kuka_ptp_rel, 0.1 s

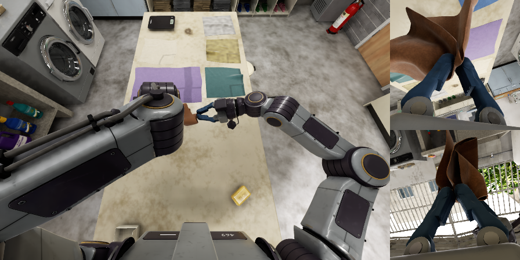R joints 96 43 89 96 25 -36 -100, 433 -19 1122, 0 93 -36, -100 0 0, 1. L joints 156 1 49 97 61 -40 -33, 412 100 1168, 35 21 -91, 39 86 34, 3. Torso joints 512. Base. Head 0 69. Camera 216 0 1529, 36 0 -93, 0 -100 0

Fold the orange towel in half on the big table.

R: PTP_REL {A1 1.99, A2 -0.65, A3 -0.65, A4 -0.55, A5 1.91, A6 -0.43, A7 0.33}
R: GRIP(0.3)
L: PTP_REL {A1 0.01, A2 0.57, A3 -0.05, A4 0.66, A5 -0.58, A6 0.64, A7 -0.76}
L: GRIP(0.0)
